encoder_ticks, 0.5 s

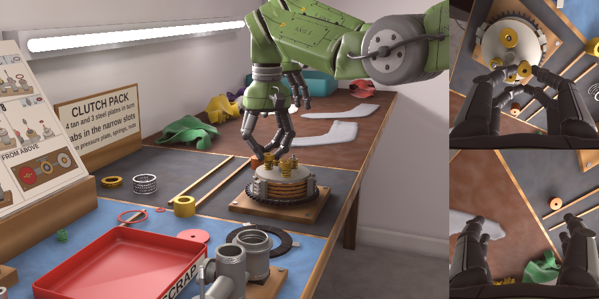R joints 23 -32 81 62 123 144 49, 415 -337 141, 0 0 -100, 63 78 0, 126, tips 18 -74 147, 18 74 146, -18 74 146, -18 -74 147. L joints -40 -15 76 40 45 -126 -70, 409 -77 101, 0 0 -100, 90 44 0, 17, tips 18 17 147, 18 -17 146, -18 -6 142, -18 5 142. Torso joints 775. Base. Camera 247 833 391, 25 -92 -29, -96 -26 -1
2304,1688,2972,2750,3445,3690,2607,126,18,-74,147,18,74,146,-18,74,146,-18,-74,147,1594,1877,2917,2500,2557,610,1256,17,18,17,147,18,-17,146,-18,-6,142,-18,5,142,775,0,0,2048

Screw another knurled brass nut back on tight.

2304,1689,2971,2749,3445,3690,2608,126,18,-74,147,18,74,146,-18,73,147,-18,-74,147,1586,1873,2901,2531,2569,589,1054,20,18,18,147,18,-18,146,-18,-7,142,-18,7,142,775,0,0,2048
